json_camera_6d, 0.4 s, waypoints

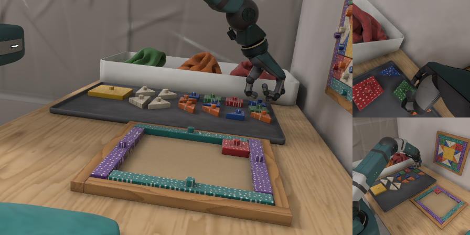R 224 -44 948, -20 90 38, 98 17 13, 11, tips 17 28 106, 17 66 108, 7 43 75. Base. Camera 1033, 9 -96 -28
{"arm": {"position": [0.224, -0.044, 0.948], "rotation": [-0.051, -0.401, 0.915, 0.978, 0.165, 0.126], "gripper": 0.011, "thumb": [0.017, 0.028, 0.106], "index": [0.017, 0.066, 0.108], "middle": [0.007, 0.043, 0.075]}, "base": [0.000, 0.000, 0.000]}

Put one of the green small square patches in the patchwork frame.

{"arm": {"position": [0.223, -0.023, 0.953], "rotation": [-0.056, -0.400, 0.915, 0.978, 0.161, 0.130], "gripper": 0.011, "thumb": [0.017, 0.029, 0.106], "index": [0.017, 0.066, 0.108], "middle": [0.007, 0.043, 0.075]}, "base": [0.000, 0.000, 0.000]}
